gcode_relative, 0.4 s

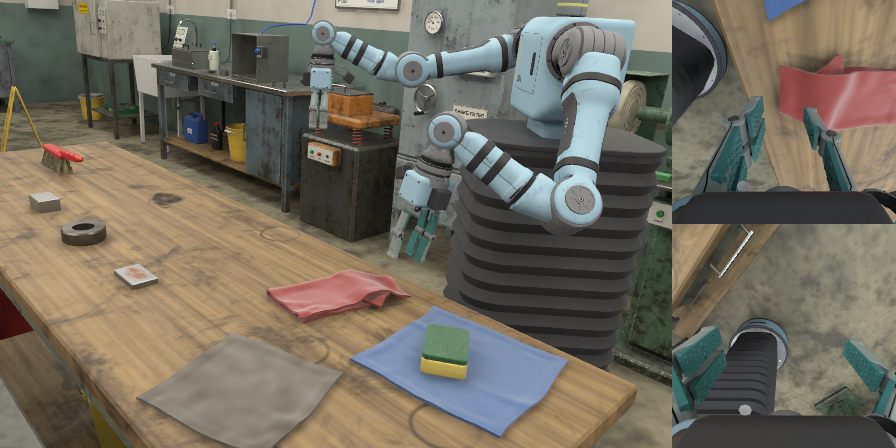R 552 -212 208, 0 0 -100, 0 -100 0, 120. L 351 321 83, 21 0 -98, 80 58 17, 43. Camera 462 1321 484, 2 -94 -34, -100 -4 5

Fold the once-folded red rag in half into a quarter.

T2 G91 G1 X0.6 Y0.3 Z-6.2 A0.1 B0.5 C0.0 S43.4
